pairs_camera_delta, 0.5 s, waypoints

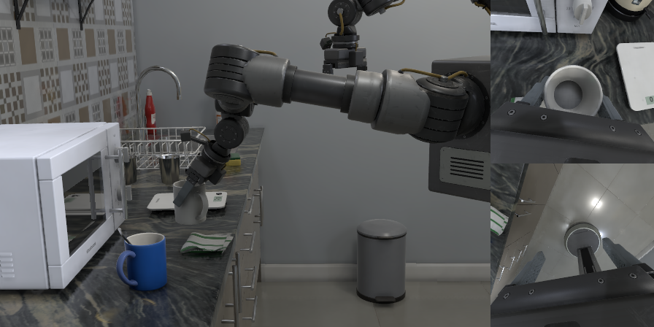R 254 -170 1543, 3 98 21, 76 -16 64, 110. L -144 80 1499, -54 76 37, 33 -21 92, 79. Camera 482, -3 -98 -21

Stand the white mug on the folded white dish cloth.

R: position x=+1 y=+0 z=+0 rotation rx=+0.0 ry=+0.0 rz=+0.0 | L: position x=+43 y=+25 z=-84 rotation rx=-0.2 ry=+3.3 rz=+0.6 grip=-10
